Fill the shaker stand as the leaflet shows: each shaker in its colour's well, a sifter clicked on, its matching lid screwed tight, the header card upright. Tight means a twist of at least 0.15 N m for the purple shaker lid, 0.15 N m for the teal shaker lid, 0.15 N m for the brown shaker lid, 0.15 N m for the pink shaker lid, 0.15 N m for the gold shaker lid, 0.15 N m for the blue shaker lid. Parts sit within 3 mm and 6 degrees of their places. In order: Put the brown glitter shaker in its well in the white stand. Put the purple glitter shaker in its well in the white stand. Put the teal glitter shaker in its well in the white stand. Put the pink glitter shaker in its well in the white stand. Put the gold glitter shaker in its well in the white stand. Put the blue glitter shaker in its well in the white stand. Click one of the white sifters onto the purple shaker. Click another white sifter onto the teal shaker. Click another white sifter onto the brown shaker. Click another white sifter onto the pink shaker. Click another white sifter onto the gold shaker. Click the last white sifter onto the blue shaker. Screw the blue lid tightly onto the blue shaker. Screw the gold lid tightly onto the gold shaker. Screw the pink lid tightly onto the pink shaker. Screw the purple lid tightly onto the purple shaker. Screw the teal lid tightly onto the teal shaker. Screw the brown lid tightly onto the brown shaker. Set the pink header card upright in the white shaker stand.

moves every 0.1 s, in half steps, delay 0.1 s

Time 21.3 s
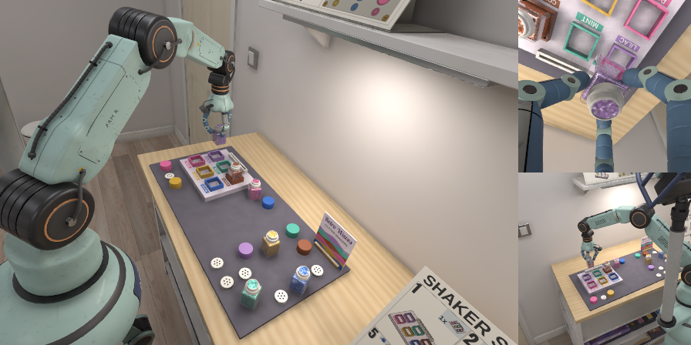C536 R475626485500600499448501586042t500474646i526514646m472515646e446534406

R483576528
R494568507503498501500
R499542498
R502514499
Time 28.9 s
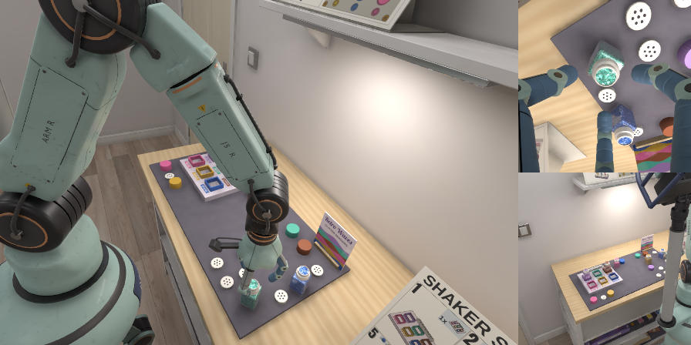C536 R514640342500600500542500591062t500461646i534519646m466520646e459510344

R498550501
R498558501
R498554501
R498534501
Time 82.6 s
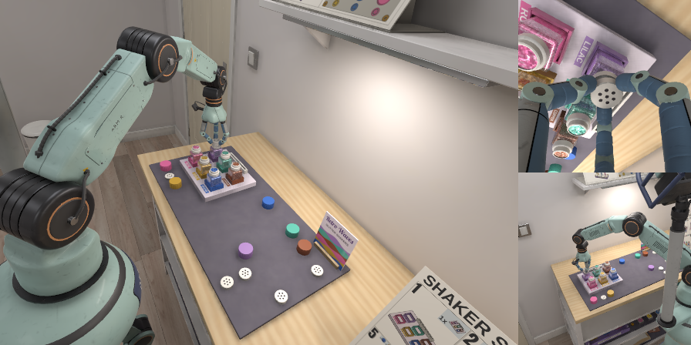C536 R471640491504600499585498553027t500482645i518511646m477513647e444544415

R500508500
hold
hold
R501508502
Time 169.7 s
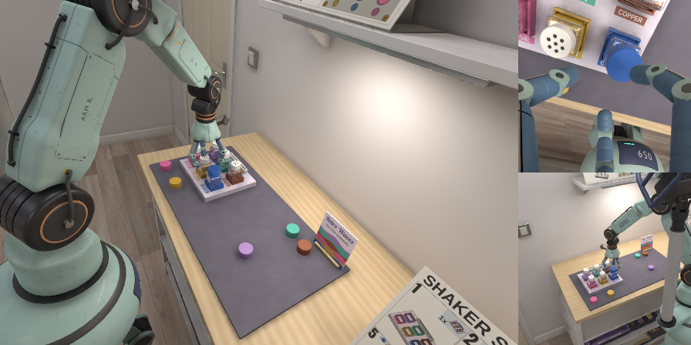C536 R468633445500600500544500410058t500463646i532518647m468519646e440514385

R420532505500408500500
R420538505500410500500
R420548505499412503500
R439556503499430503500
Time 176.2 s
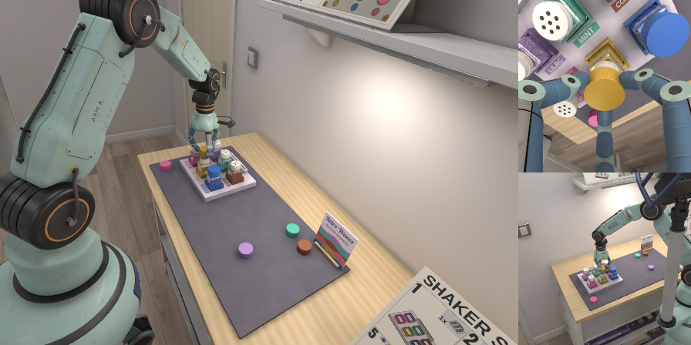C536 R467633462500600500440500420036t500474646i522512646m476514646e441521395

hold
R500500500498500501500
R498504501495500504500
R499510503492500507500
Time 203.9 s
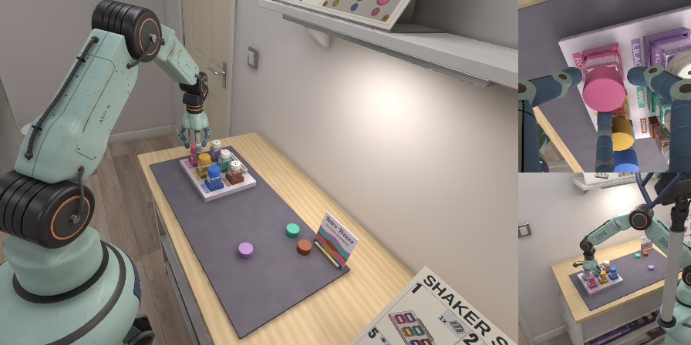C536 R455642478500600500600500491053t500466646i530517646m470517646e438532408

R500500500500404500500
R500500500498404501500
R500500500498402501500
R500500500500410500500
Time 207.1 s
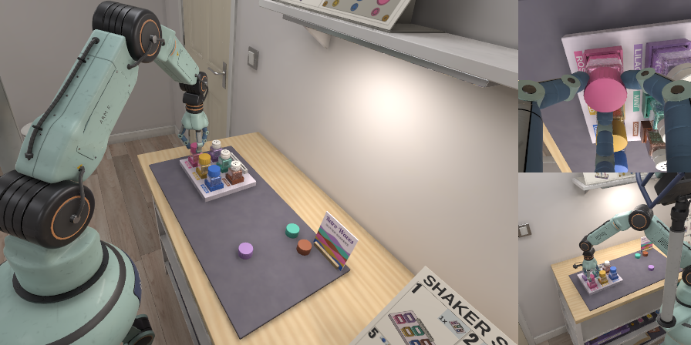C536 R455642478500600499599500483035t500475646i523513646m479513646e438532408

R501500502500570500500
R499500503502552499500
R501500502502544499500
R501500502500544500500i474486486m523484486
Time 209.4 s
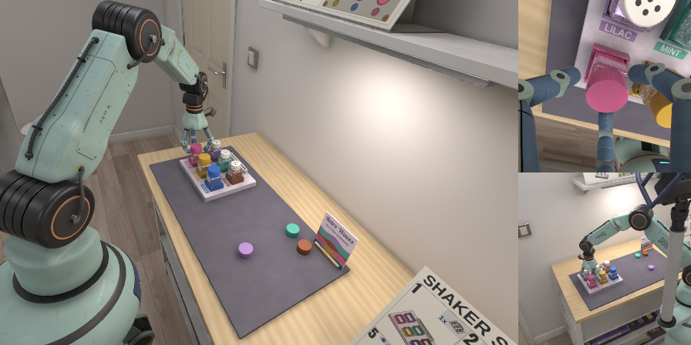C536 R455643479500600500537500407057t500463646i532517646m469519646e438532408

R501468497
R505446487500496500500
R522452452500482500500
R541472421500464500500
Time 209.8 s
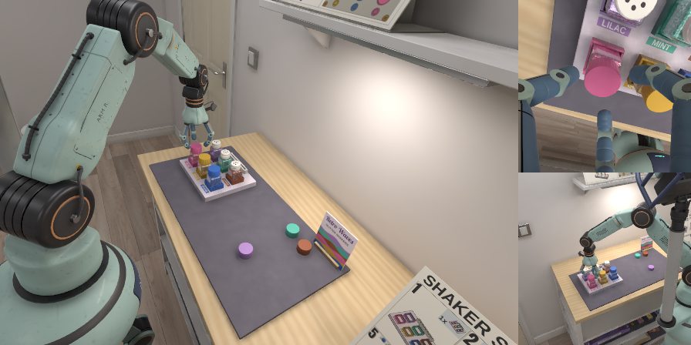C536 R456635476500600500540500408058t500463647i532518646m468519647e437529405

R555492402500448500500
R559504396498438501500
R555506391498432501500
R554506388500426500500
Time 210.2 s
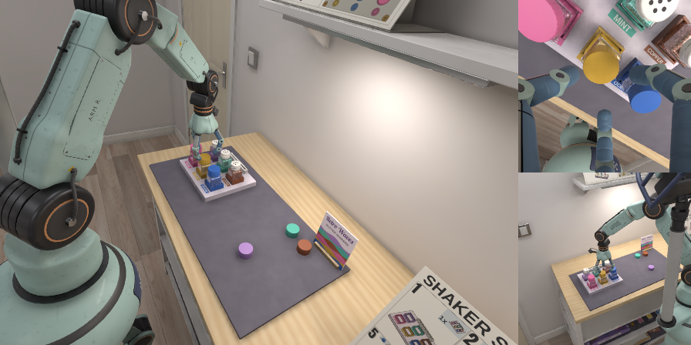C536 R468634455500600500573500431058t500463647i532518646m468519647e441519393

R554506389500420500500
R556506393499418498500
R557506395497416499500
R557508395497414499500
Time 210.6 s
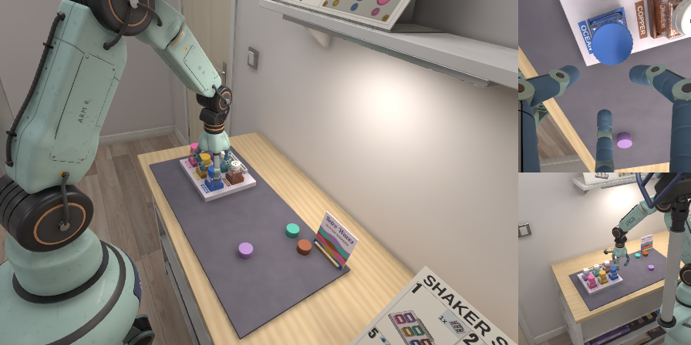C536 R479635431500600501599500484058t500463647i532518646m468519647e444513380

R555510396499412498500
R555510396499414498500
R555510396497416499500
R555510398497420499500
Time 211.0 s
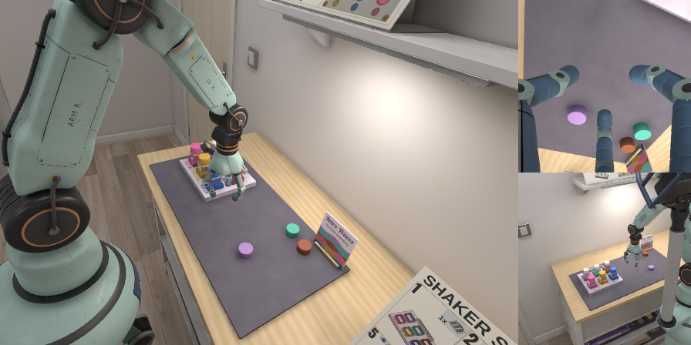C536 R491637408500600501589500546058t500463647i532518646m468519647e448510370

R555510396497426499500
R555514396499430498500
R551530404499436498500
R544546422497448499500
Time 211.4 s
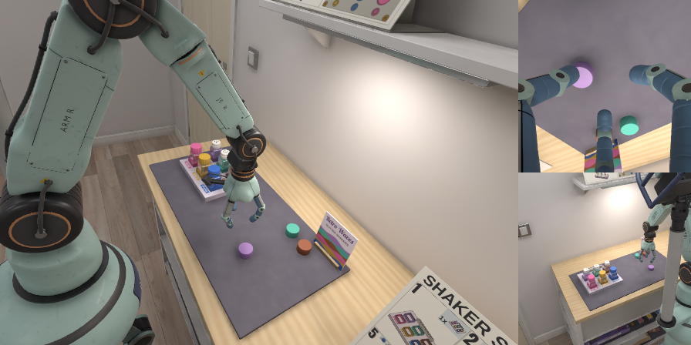C536 R503640386500600502551499586058t500463647i532518646m468519647e453510361

R527560455497466499500
R510562487497484499500
R503540501497494499500
hold
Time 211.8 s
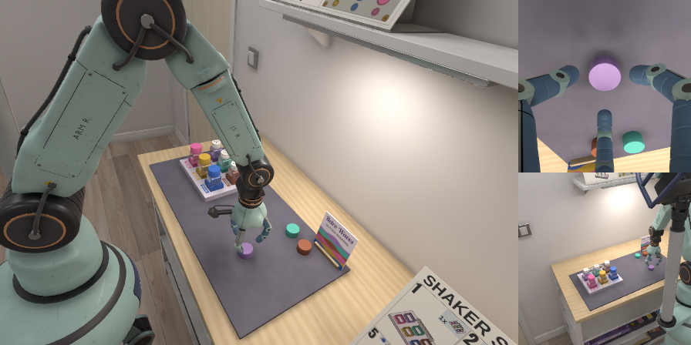C536 R508652378499600501532500595058t500463647i532518646m468519647e463515361

hold
hold
R503520501
R505538502
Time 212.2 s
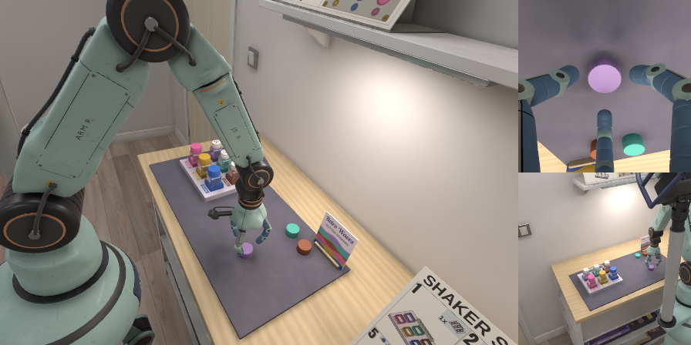C536 R508653378500600500531500595058t500463647i532518646m468519647e464516361

R505542502
R501538502
R498524501
hold
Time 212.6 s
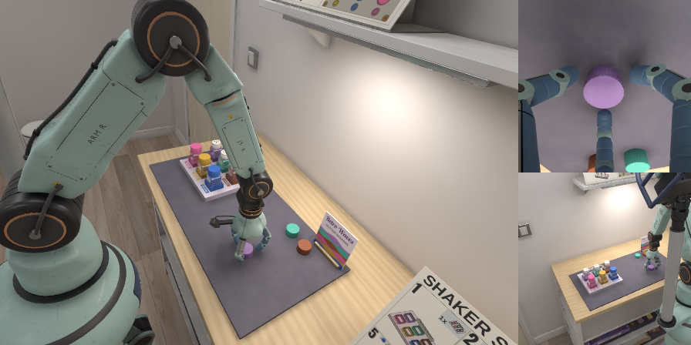C536 R509661378500600500531500595058t500463647i532518646m468519647e471521364

hold
hold
Rt500506500i496498500m504498500
hold
Rt500506500i496498500m504497500
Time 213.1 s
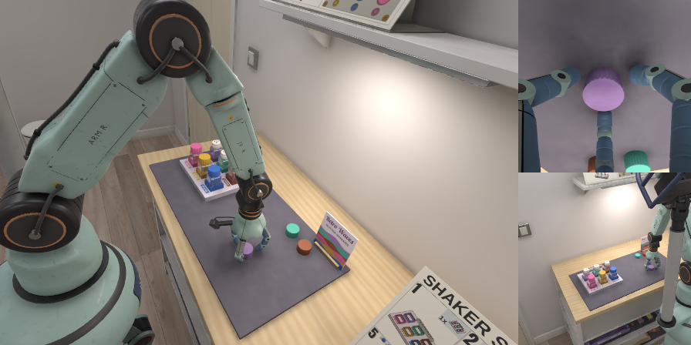C536 R509662378500600500531500595054t500466647i531517646m469518647e471522364

Rt500506500i496498500m504497500
Rt500506500i496498500m504497500
Rt500506500i496498500m505498500
Rt500506500i496498500m505498500
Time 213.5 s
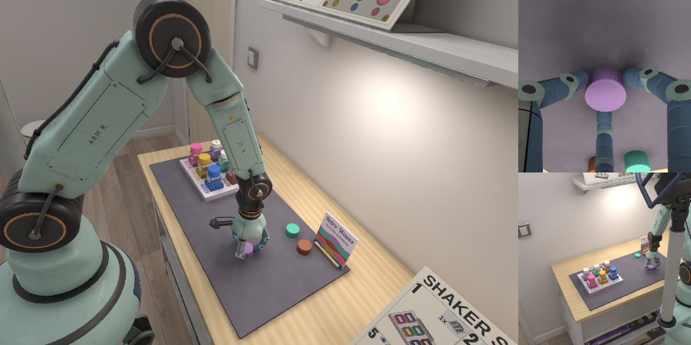C536 R508662378500600500531500595042t500473647i526515646m474515647e471522364

Rt500501500i500501500m501500500
Rt500506497i492496497m508495497
Rt500512494i484491493m516490492
Rt500517492i479488490m521487489
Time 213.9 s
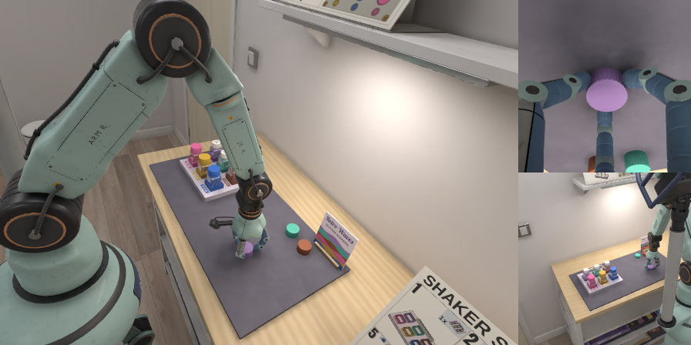C536 R508662378500600500531500595038t500476647i525514646m476514647e471522364

hold
Rt500515494
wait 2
R501470502
R500438504500496500500
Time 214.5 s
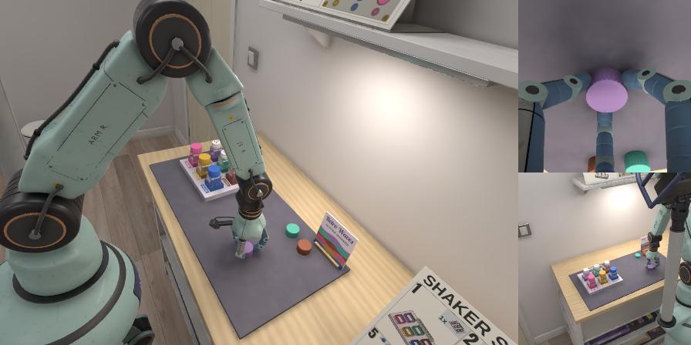C536 R508661378500600500531500595036t500477646i524514646m476514646e471522364

R492410518500480500500
R485398538500460500500
R480418568500442500500
R475450592500432500500
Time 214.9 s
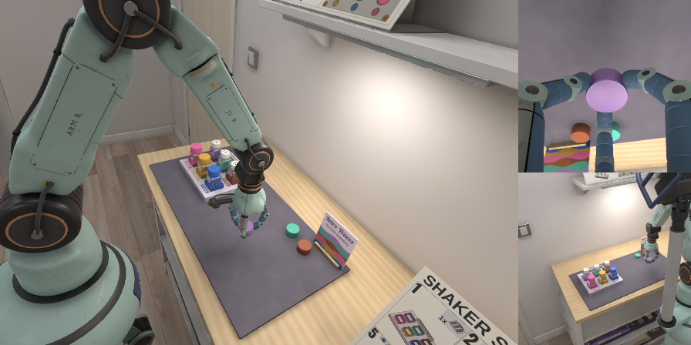C536 R506642384501600500511499599036t500477646i524514646m476514646e458512361

R468474606498424501500
R464486608500422500500
R464492603501420502500
R466492598501422502500
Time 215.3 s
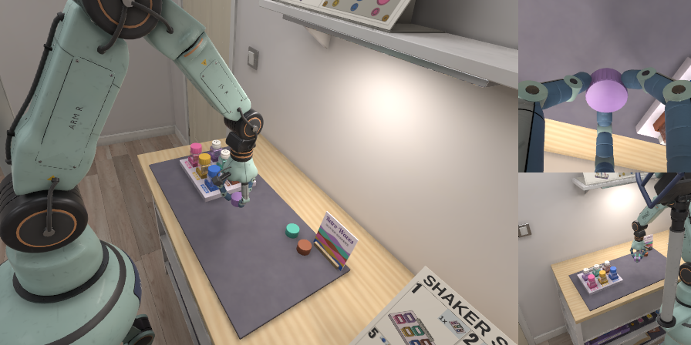C536 R499636407501600500456501590036t500477646i524514646m476514646e452511367

R471492598501422502500
R473492597503422501500
R471494594502420499500
R470494592500420500500
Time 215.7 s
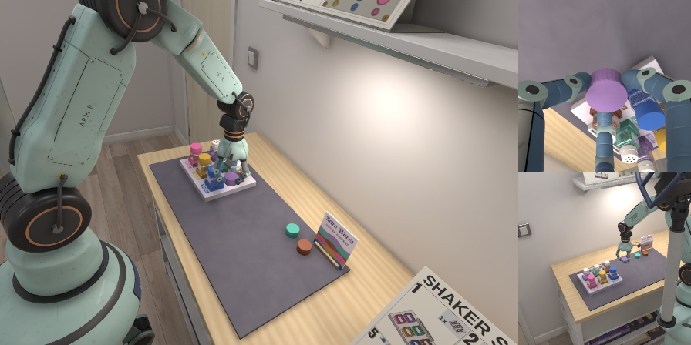C536 R493634428500600500413501549036t500477646i524514646m476514646e450514377

R472492591501422502500
R475494592501422502500
R473492597502422499500
R469490605502422499500
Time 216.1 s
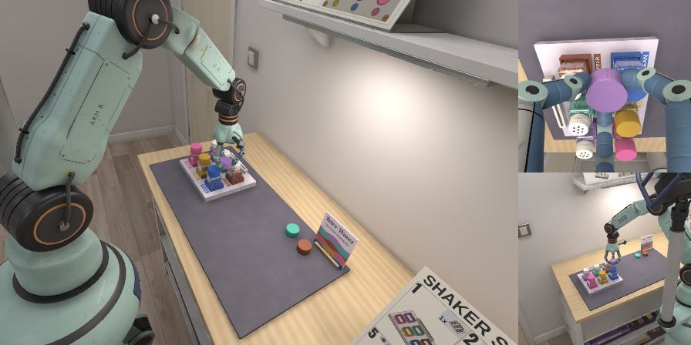C536 R487633448500600499400500491036t500477646i524514646m476514646e449519387

R467488610501422502500
R464488614501424502500
R464492614502430499500
R465498611502438499500
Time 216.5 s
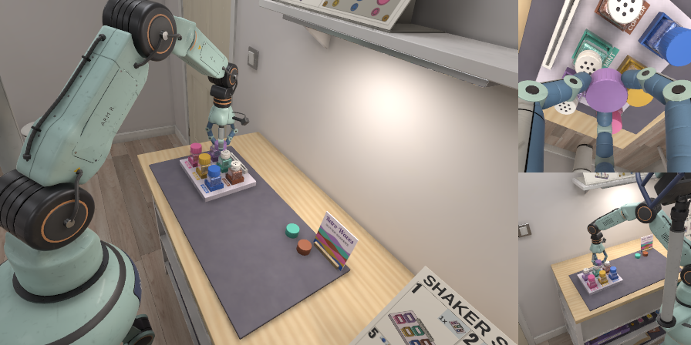C536 R479630472500600499421500438036t500476646i524514646m476514646e447528400

R472514591503458501500
R481528564503480501500
R491520532502494499500
R497508510
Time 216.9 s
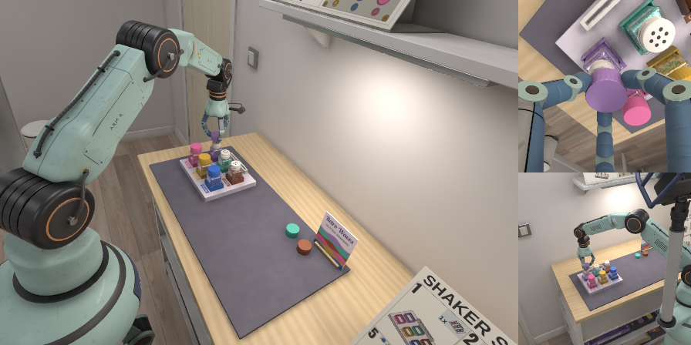C536 R473634490500600499441500420036t500476646i524513646m476514646e445541412

R500500500
hold
hold
R501506502497500503500
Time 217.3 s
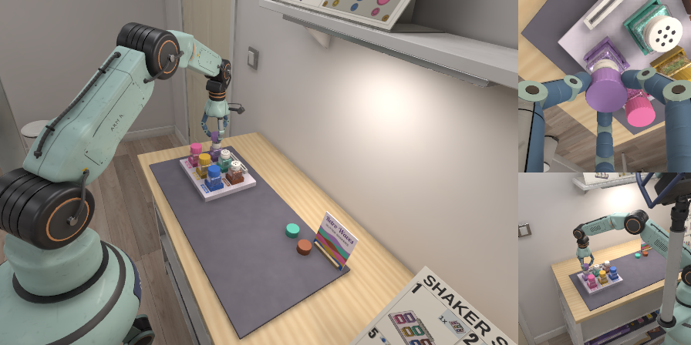C536 R473634490501600500441500420036t500476646i524514646m476514646e445542413

R502510504492500507500
R502512506490500508500
R502512506490500506500
R502512506490500506500i480490491m519488491
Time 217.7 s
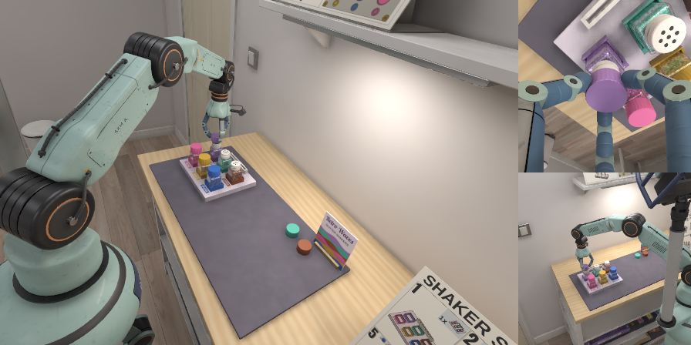C536 R474636491496600494441493420036t500476646i524513646m476514646e447547416

R502510504490500508500
R501510502492500507500
R498508496
R495506493502500499500
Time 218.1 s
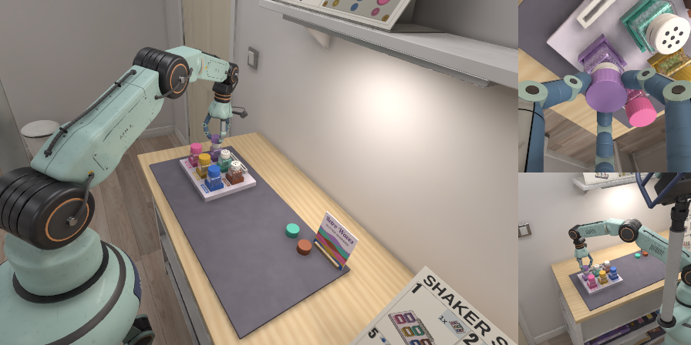C536 R474638491491599488441485420036t500476646i523514646m476514646e449555420

R495508493510500492500
R498504494518500486500
R498504496516500487500
R499504498511500491500
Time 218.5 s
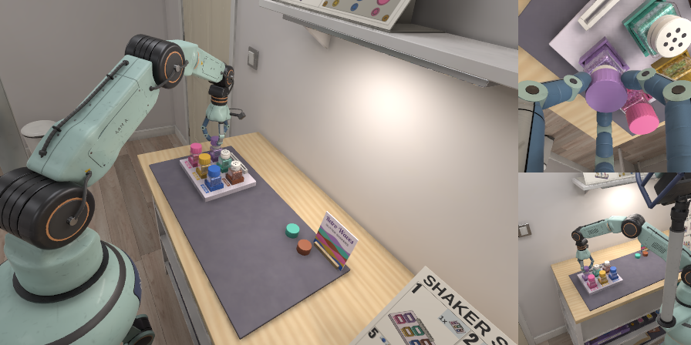C536 R473639490498600496441496420036t500476646i523514646m476513646e447548416

R501508502
R501510502
R500512500
R500512500
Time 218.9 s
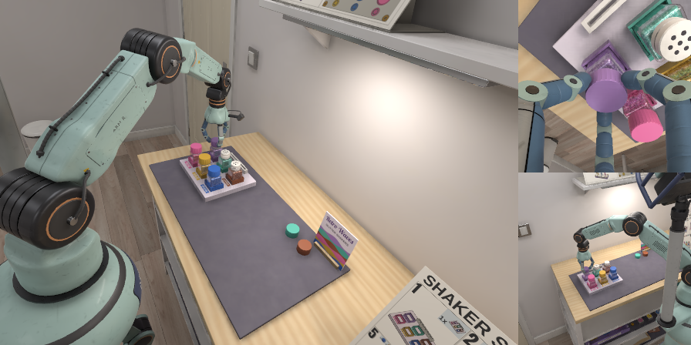C536 R473641490500600500441500420036t500476646i523514646m476513646e446545415

R500508500
hold
hold
R500506500500546500500
R500506500500592500500
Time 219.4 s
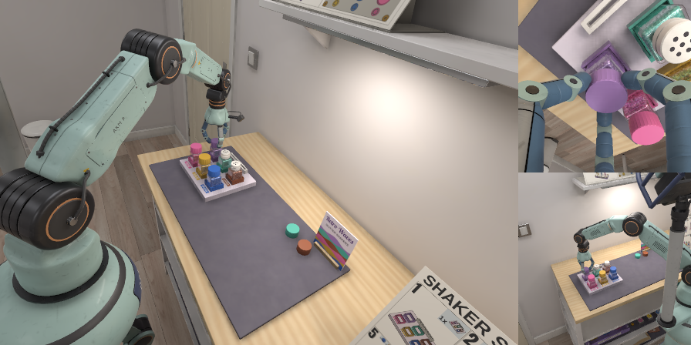C536 R473642490500600500441500420036t500476646i523514645m476513646e446545415

R501506502500608500500
R503506501500608500500
R503506501500610500500
R503506501500610500500
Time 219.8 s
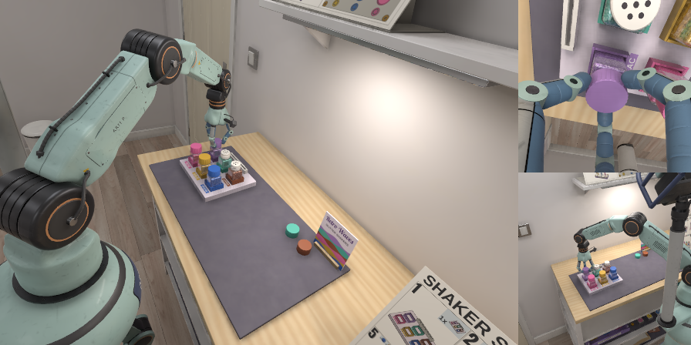C536 R474642490500600500402501480036t500477646i524514646m477514646e446545415

R503506501500610500500
R504506498500612500500
R504506498500612500500
R502506499500612500500
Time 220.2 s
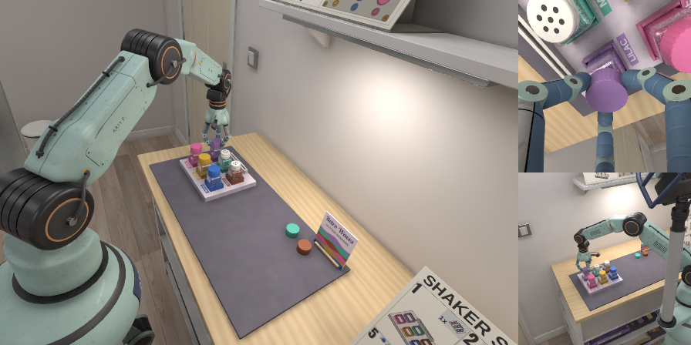C536 R474642490500600500419500558036t500477646i524513646m477514646e446545415

R501508497500612500500
R501508497500610500500
R503508497500610500500
R503508497500612500500
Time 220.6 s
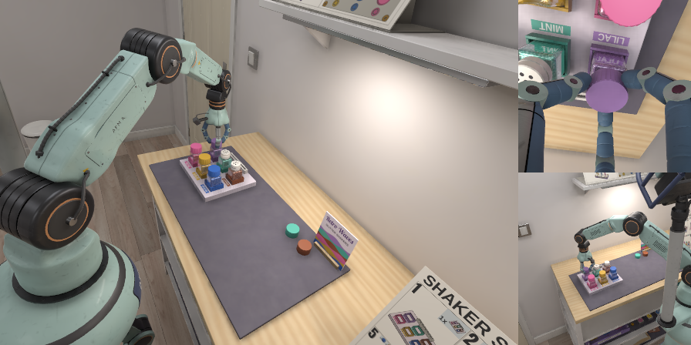C536 R473642489500600500487500599036t500477646i524513646m477514646e446545415

R501508497500612500500
R502508499500610500500
R502508499500610500500
R502508499500612500500i479492491m517487491
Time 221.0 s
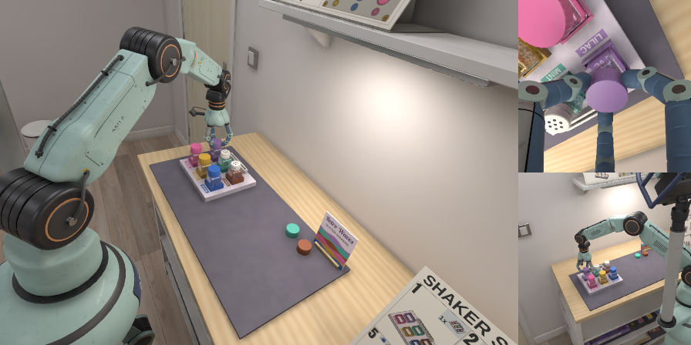C536 R473642489500600500564500577036t500476646i524513645m477514646e446544414

R502508499500610500500
R502508499498610501500
R500508500498612501500
R498510501497612499500
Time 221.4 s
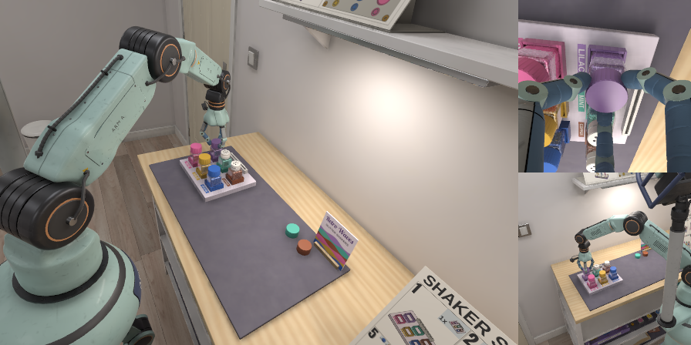C536 R473642489500600501600500505036t500476646i524513645m477514646e446544414

R498508501497610499500
R499508498500610500500
R499508498500610500500
R500508500498610501500
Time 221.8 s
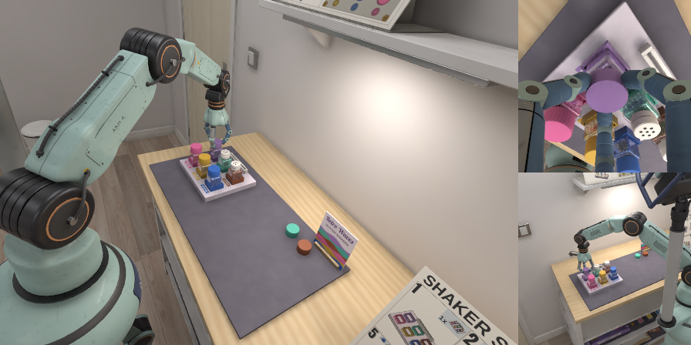C536 R473642490500600501571500430036t500476646i524514645m477513646e446544415

R500508500498610501500
R500508500500604500500
R500508500500566500500
hold
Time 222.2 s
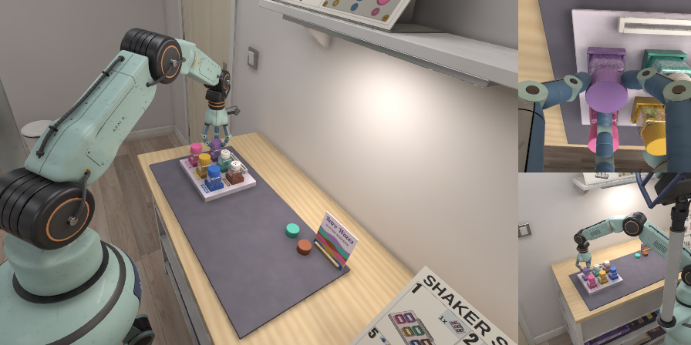C536 R473642490501600501500501400036t500477646i524514645m477513646e446545415

hold
hold
R500500500500500500500
hold
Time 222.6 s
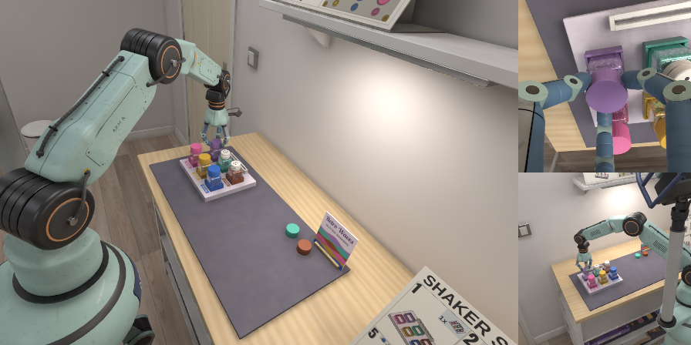C536 R473642490501600501489501401036t500477646i524514645m477513646e446545415

hold
hold
R497504499500498500500t500509496i488494495m512492495
R496506500498496501500t500502499i498499499m502499499
R497506499498496501500t500498500i501501500m499501500
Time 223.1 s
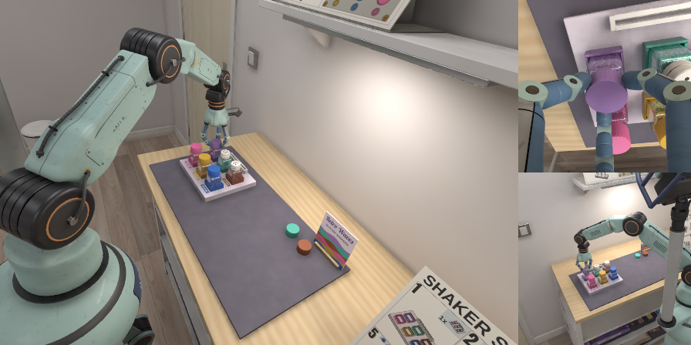C536 R473642490501600501490501400037t500476646i523514646m476513646e446545415

R499508498498496501500t500497500i503502500m497502500
R499506498500492500500t500491500i506503500m494503500
R500502500500482500500t500491500i507504501m494504501
R500500500500452500500i503501501m497502501
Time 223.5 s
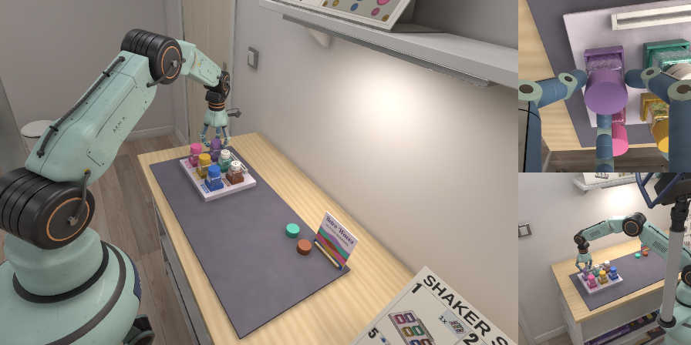C536 R473643490500600500496500400048t500469646i528517646m472516646e446545415

R500502500500420500500t500498500
R500500500500406500500
R499500498500402500500
R501500497500402500500
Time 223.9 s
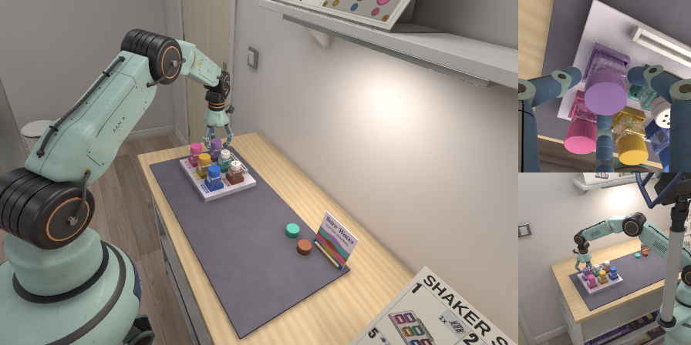C536 R473643490500600500552500414053t500465646i530517646m470517647e446545415

R502500499500402500500
R503498501500402500500
R501500502500402500500
R500500500500402500500
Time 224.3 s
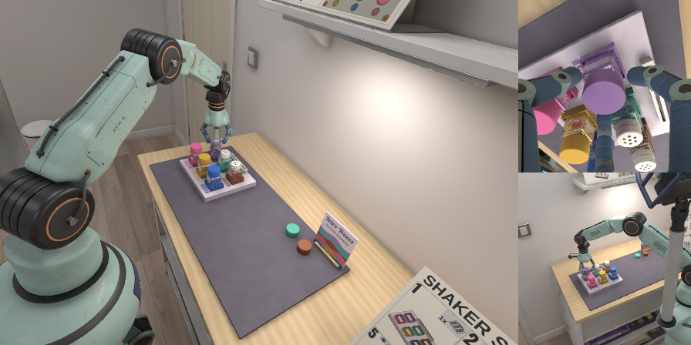C536 R473643490500600500596500472053t500465646i530517646m470517647e446545415

R499500498500404500500
R501500497500404500500
R502502499498402501500
R502502499498402501500
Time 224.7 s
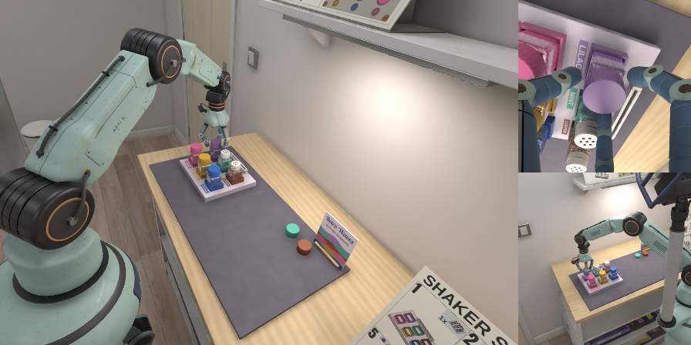C536 R473643490500600501590500543053t500465646i530517646m470517647e446545415

R500500500500410500500
R500500500500444500500
R499500498500478500500
hold
